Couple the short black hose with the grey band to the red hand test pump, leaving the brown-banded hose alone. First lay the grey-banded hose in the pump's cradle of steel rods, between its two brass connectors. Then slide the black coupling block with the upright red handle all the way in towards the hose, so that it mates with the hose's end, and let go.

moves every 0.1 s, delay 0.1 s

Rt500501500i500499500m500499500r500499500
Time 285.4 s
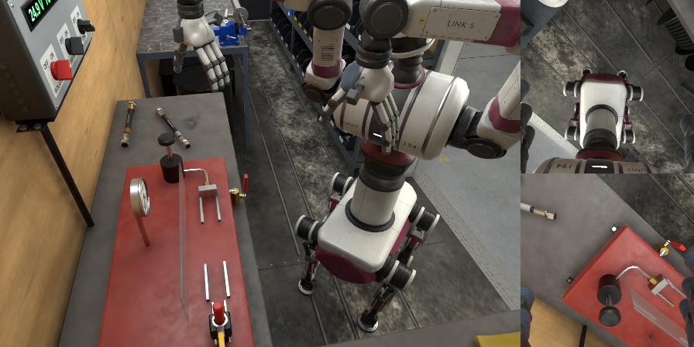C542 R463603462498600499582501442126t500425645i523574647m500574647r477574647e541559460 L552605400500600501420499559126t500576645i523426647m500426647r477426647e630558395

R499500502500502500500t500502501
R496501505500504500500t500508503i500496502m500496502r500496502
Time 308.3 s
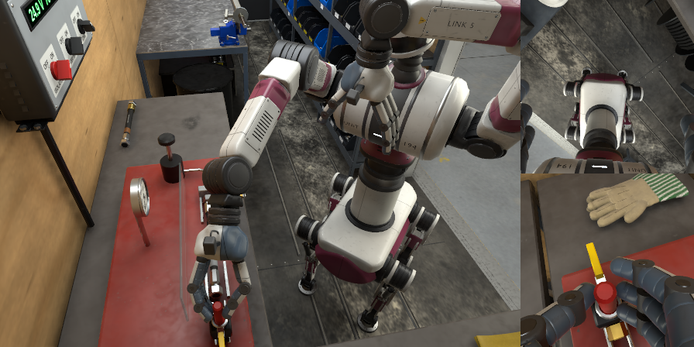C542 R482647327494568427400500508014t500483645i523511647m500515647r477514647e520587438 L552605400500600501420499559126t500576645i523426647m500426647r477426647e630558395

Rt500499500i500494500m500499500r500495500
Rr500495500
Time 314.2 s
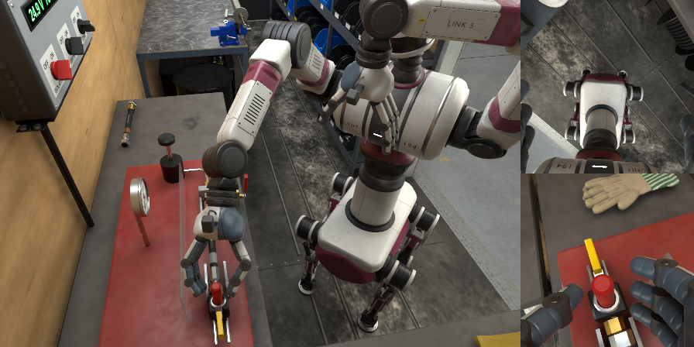C542 R480647337494568427400500508040t500470645i523528646m500528647r477528646e516579446 L552605400500600501420499559126t500576645i523426647m500426647r477426647e630558395

R501492506
R501490507
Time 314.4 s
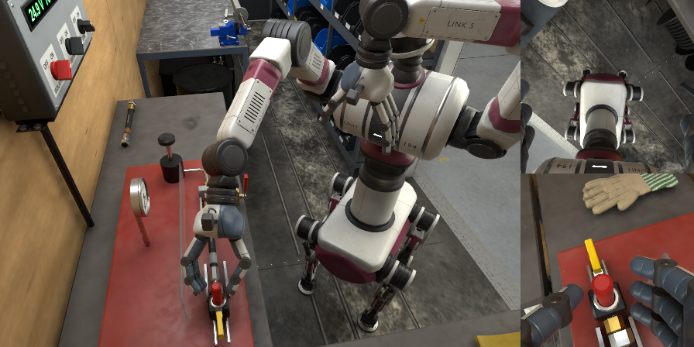C542 R480646338494568427400500508040t500470645i523528646m500528647r477528646e517578447 L552605400500600501420499559126t500576645i523426647m500426647r477426647e630558395

R501486509
R501484510t500496500i500504500m500505500r500505500
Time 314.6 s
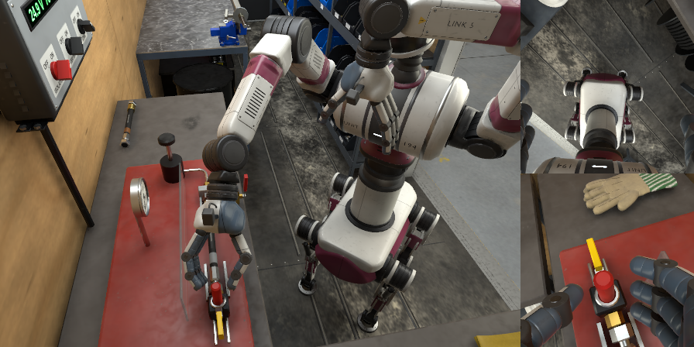C542 R481644340494568427400500508040t500470645i523528646m500528647r477528646e517576449 L552605400500600501420499559126t500576645i523426647m500426647r477426647e630558395

R502483511t500488500i500513500m500513500r500513500
R502483511t500496500i500504500m500504500r500504500
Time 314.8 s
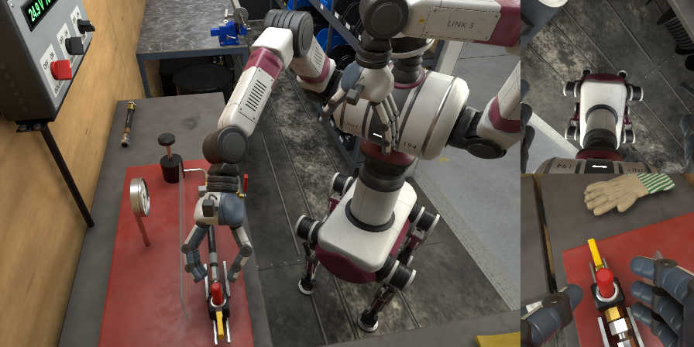C542 R481641341494568427400500508041t500470645i523528646m500528647r477528646e518573451 L552605400500600501420499559126t500576645i523426647m500426647r477426647e630558395

R503483512t500491500i500509500m500509500r500509500
R503483512t500496500i500503500m500503500r500503500e511487510
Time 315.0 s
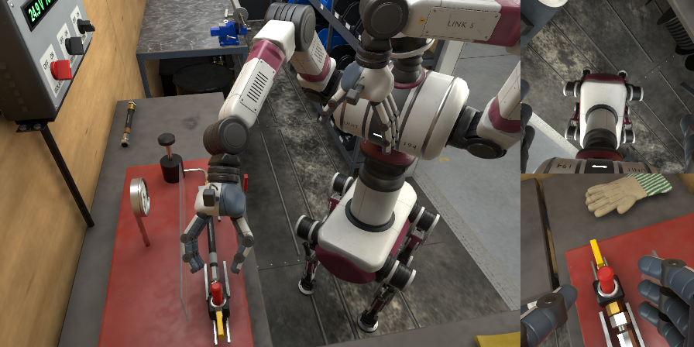C542 R481637344494568427400500508055t500463645i523536646m500536647r477535646e519571453 L552605400500600501420499559126t500576645i523426647m500426647r477426647e630558395

R503483512t500488500i500511500m500511500r500512500e511488509
R503483511t500496500i500503500m500503500r500503500e509489509
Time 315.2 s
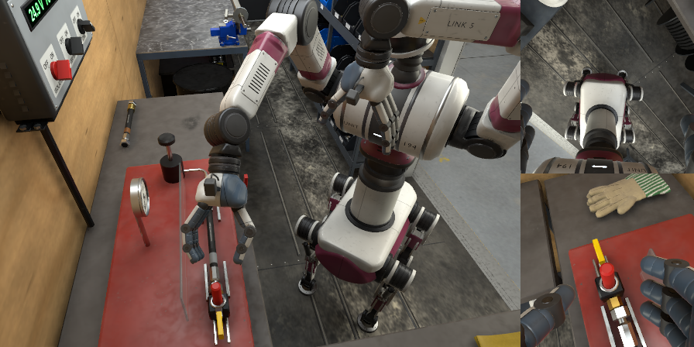C542 R482633347494568427400500508060t500461645i523538646m500538647r477538646e521568456 L552605400500600501420499559126t500576645i523426647m500426647r477426647e630557395

R503483510t500490500i500510500m500510500r500510500e508490510
R504483510t500484500i500515500m500515500r500515500e509490510
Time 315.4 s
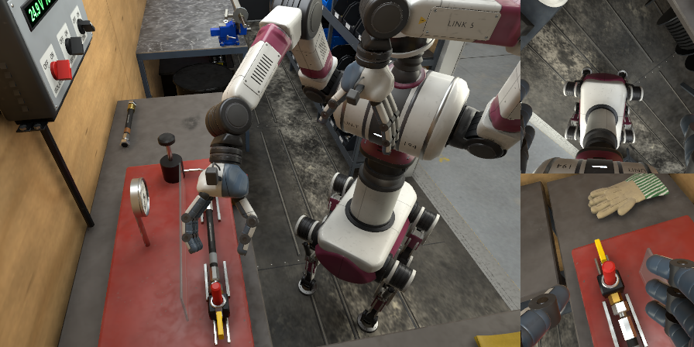C542 R482630349494568427400500508069t500456645i523543647m500543647r477543647e523565458 L552605400500600501420499559126t500576645i523426647m500426647r477426647e630557395

R505483510t500479500i500518500m500523500r500518500e509490510
R504481510t500473500i500525500m500522500r500525500e509490510
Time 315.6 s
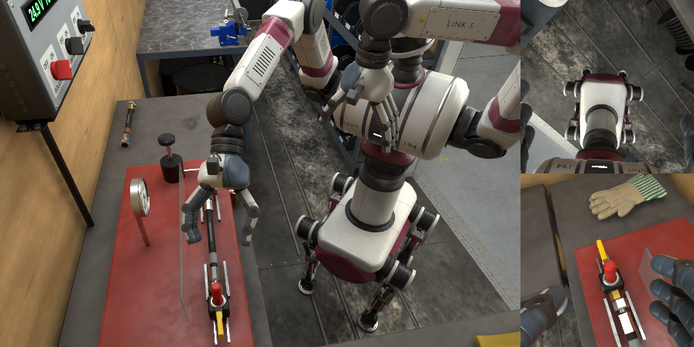C542 R483626351494568427400501508080t500451645i523549647m500549647r477549647e525563460 L552605400500600501420499559126t500576645i523426647m500426647r477426647e630558395

R503483510t500479499e505492511
R503488509501500500500t500488499m500509499e489495518
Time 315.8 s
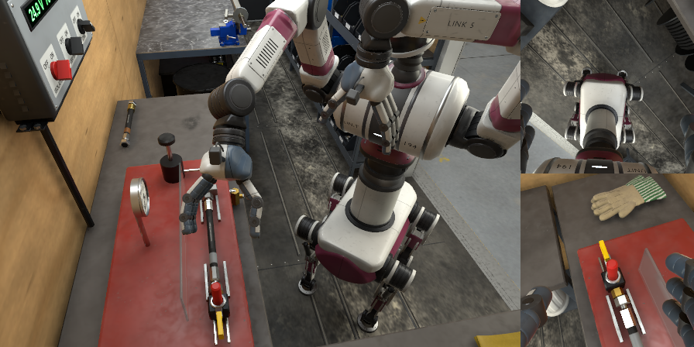C542 R484622353494568427400500508110t500437646i523562647m500564648r477562647e527561462 L552605400500600501420499559126t500576645i523426647m500426647r477426647e630557395

R503491507t500495499m500505500e475498523
R502490505i500501500m500503500r500501500e472500522
